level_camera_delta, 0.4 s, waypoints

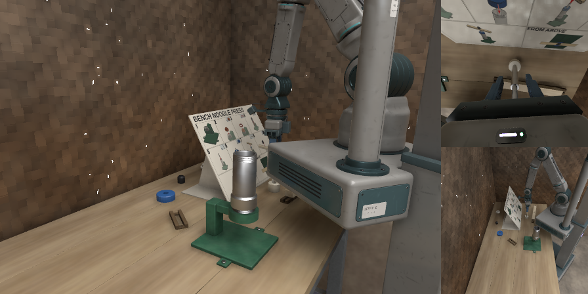R 182 262 960, 1 100 -1, 42 1 91, 48. Base. Camera 390, 0 24 97, 100 0 0

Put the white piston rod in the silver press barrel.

R500511500500500500500 B500500500
